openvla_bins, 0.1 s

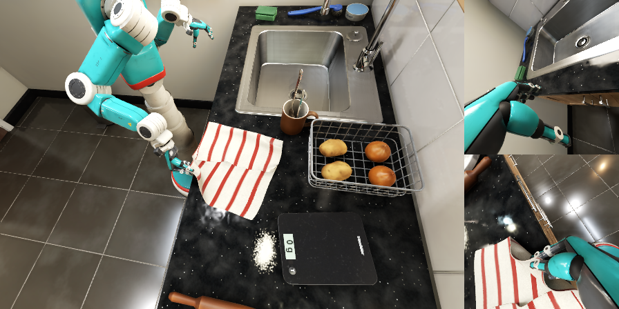R -122 48 627, 90 43 12, -42 72 55, 0, tips 10 29 83, 15 33 83, 2 34 84, -9 28 81, -18 30 72. L -109 -427 804, 9 47 88, -81 54 -21, 63, tips 10 8 81, 14 -69 82, 3 -70 83, -8 -70 80, -19 -69 68. Camera 625, -9 -47 -88

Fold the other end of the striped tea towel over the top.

138 121 123 119 119 134 2 128 128 128 128 128 128 128 128 128 128 128 128 128 128 128 128 128 128 128 128 128 255 128 128 128 128 128 128 128 128 128 128 128 128 128 128 128
